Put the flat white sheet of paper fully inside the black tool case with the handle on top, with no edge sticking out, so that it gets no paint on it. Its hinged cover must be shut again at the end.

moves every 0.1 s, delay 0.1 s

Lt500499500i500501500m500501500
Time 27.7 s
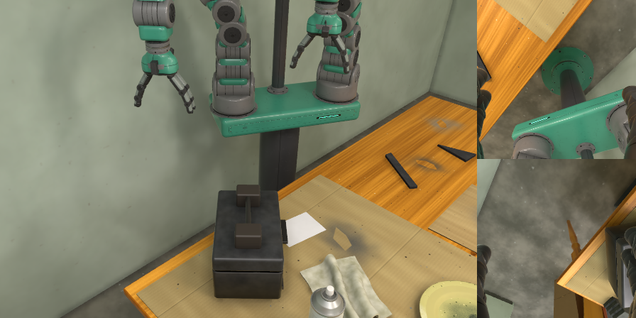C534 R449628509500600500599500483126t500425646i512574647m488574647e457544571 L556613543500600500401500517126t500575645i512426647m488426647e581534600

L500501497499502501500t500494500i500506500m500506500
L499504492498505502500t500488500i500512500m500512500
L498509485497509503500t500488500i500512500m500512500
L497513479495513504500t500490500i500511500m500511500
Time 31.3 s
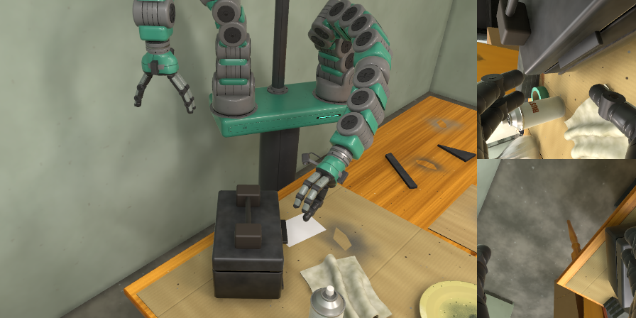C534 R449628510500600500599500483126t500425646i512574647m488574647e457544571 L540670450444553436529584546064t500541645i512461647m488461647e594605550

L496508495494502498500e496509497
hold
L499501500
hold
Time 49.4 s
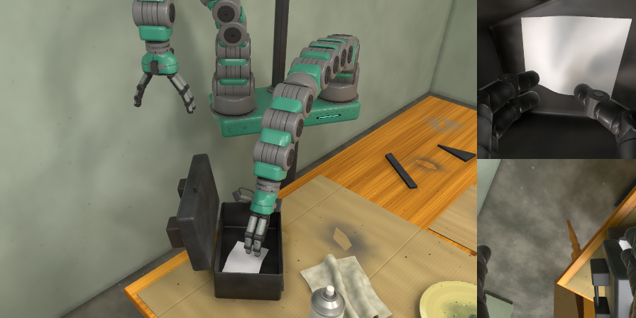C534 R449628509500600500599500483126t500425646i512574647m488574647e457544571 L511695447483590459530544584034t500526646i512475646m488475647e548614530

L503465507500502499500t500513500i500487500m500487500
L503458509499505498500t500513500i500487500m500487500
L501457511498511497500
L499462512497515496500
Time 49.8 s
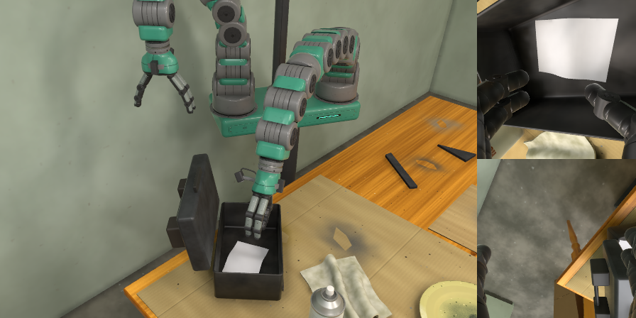C534 R449628510500600500599500483126t500425646i512574647m488574647e457544571 L512680450483589458535545582058t500538646i512464647m488463647e549604534

L497463515497517495500
L494466518497518495500
L491466520497518495500
L490468521496518495500
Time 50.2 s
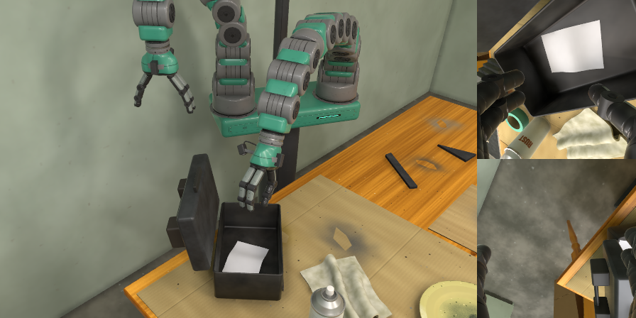C534 R449628510500600500599500483126t500425646i512574647m488574647e457544571 L510665457478588458557546568063t500541646i512461647m488461647e551591541

L488471522496518494500
L488470523496518494500
L487470523496518495500
L487470523496518495500
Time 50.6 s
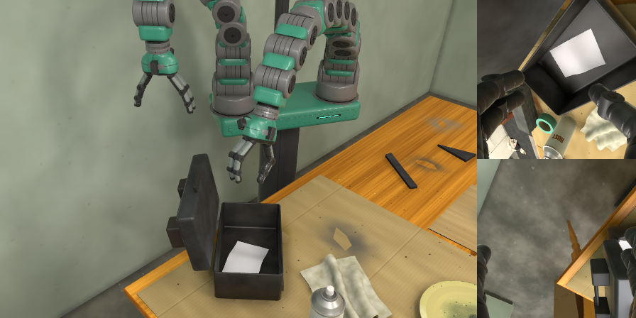C534 R449628510500600500599500483126t500425646i512574647m488574647e457544571 L505653466475587459576545547063t500541646i512461647m488461647e549580550

L486470523496517495500
L486472522496517495500
L480476518495517495500
L474478513495518495500
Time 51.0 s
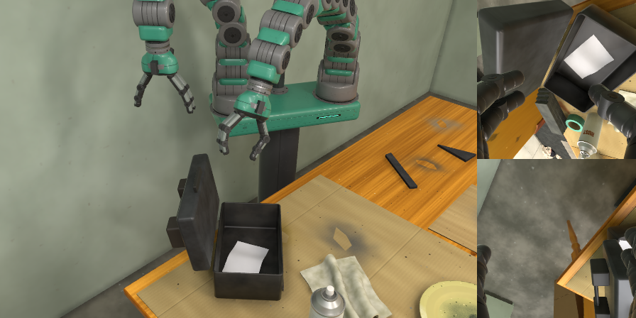C534 R449628510500600500599500483126t500425646i512574647m488574647e457544571 L499640475470586459588541523063t500541646i512461647m488461647e548570559

L467486506495518495500
L464492499494517495500
L461497494494517495500
L463502492494517496500e483522483
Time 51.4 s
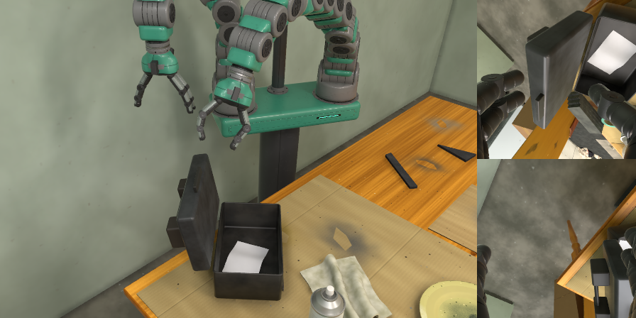C534 R449628510500600500599500483126t500425646i512574647m488574647e457544571 L485635477467586460594534497063t500541646i512461647m488460647e543571559

L469508490494516497500
L478516490494513497500
R500500500 L491520489496508499500
L499526490498504500500
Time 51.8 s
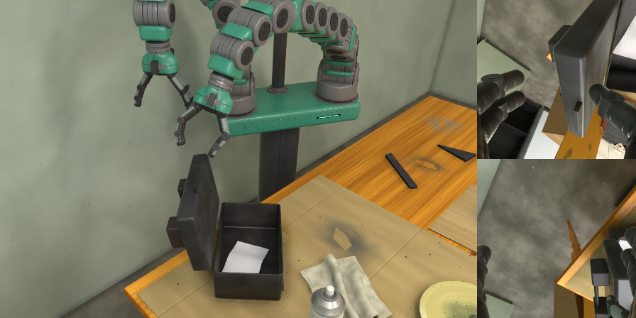C534 R449628509500600500599500483126t500425646i512574647m488574647e457544571 L473638473464585461593528475063t500541646i512461647m488460647e537581552

L504527491
L504525492
L504521492
L503518493
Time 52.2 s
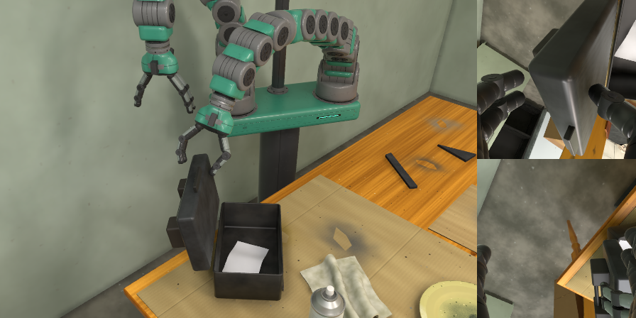C534 R449628510500600500599500483126t500425646i512574647m488574647e457544571 L475649469463584461592528473063t500541646i512461647m488460647e537587549

L502511497
L501504499
hold
hold
L506497499499499503500
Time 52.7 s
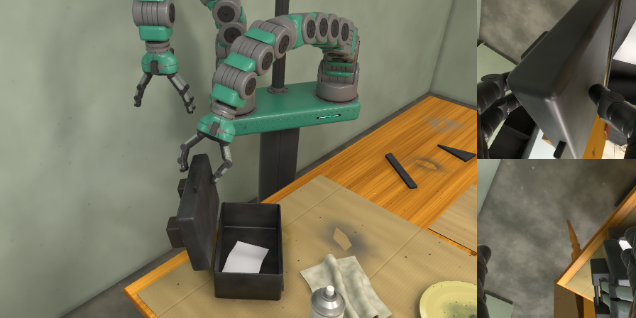C534 R449628510500600500599500483126t500425646i512574647m488574647e457544571 L475653468463584461592528473063t500541646i512461647m488460647e537589547

L513494497497497506500
L522491493496494509500
L527492490496492512500
L534491485496490514500m500501499
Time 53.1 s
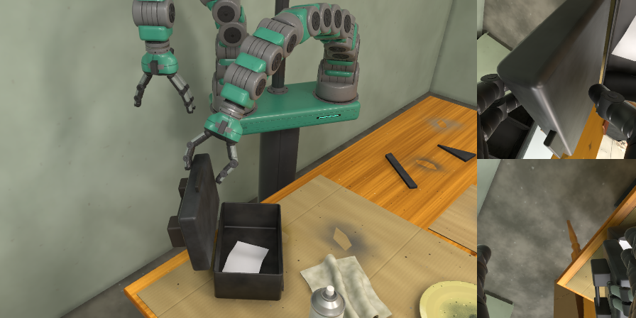C534 R449628510500600500599500483126t500425646i512574647m488574647e457544571 L480651467458580456591534476064t500541646i512460647m488459647e541584551

L537496481496489514500
L538498480497488514500
L539501481499488514500m500502500
L540506482501487514500
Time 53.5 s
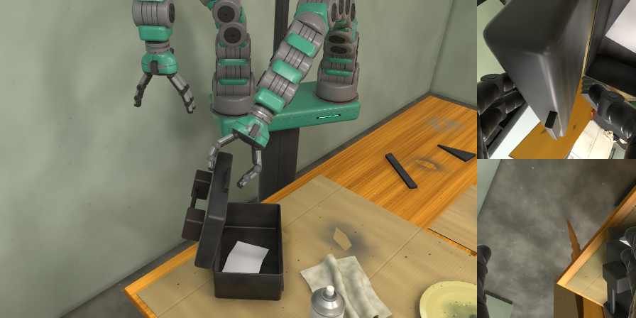C534 R449628509500600500599500483126t500425646i512574647m488574647e457544571 L495648459450567445584552487064t500541646i512460647m488460646e553579552

L539508482502487515500
L537514486503487514500m500501500
L534518488504488514500m500499500
L529523491506489514500m500499500
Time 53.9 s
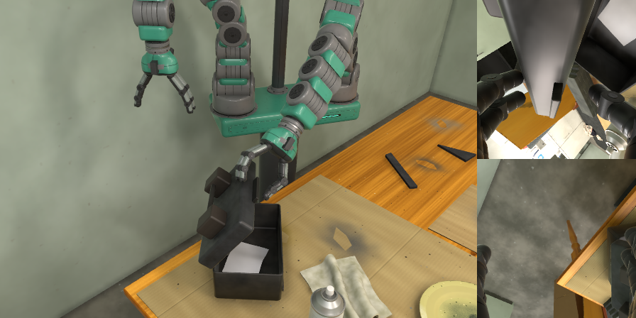C534 R449628510500600500599500483126t500425646i512574647m488574647e457544571 L511652452447557438572569503063t500541646i512460647m488461646e569583548

L527527493507489514500
L522531495508490514500
L517532496508491513500
L512528496507493511500
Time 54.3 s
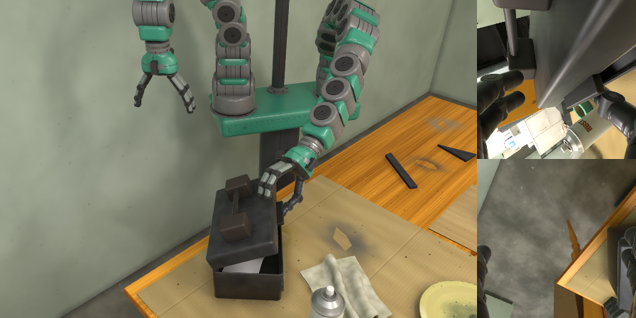C534 R449628510500600500599500483126t500425646i512574647m488574647e457544571 L522663449445552435554582520064t500541646i512460647m488461646e581594545

L508521497506495508500t500499499
L504514498504497506500
L502510499503498504500
L501506500502498503500
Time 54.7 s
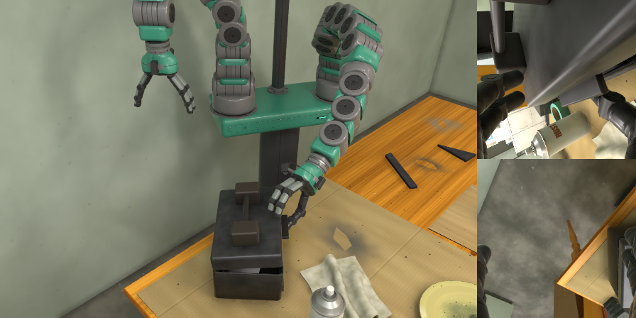C534 R449628510500600500599500483126t500425646i512574647m488574647e457544571 L527672447444551435542585531064t500541645i512460647m488461646e584603543

L500504500t500499500
L500503500501500501500
L500502500501500501500
L500502500
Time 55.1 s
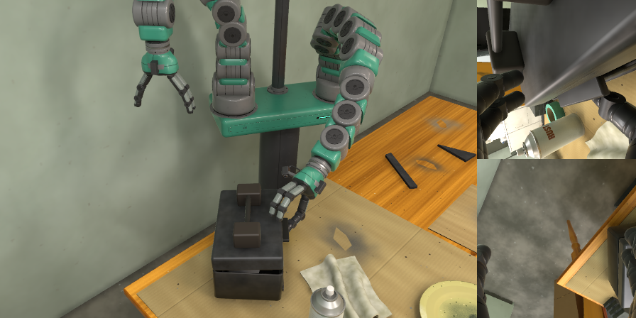C534 R449628510500600500599500483126t500425646i512574647m488574647e457544571 L527674447443551435539586533064t500541645i512460647m488461646e584605543

L500502500501499501500
L501502500t500498500
L501502500
L500503500501500501500t500498501
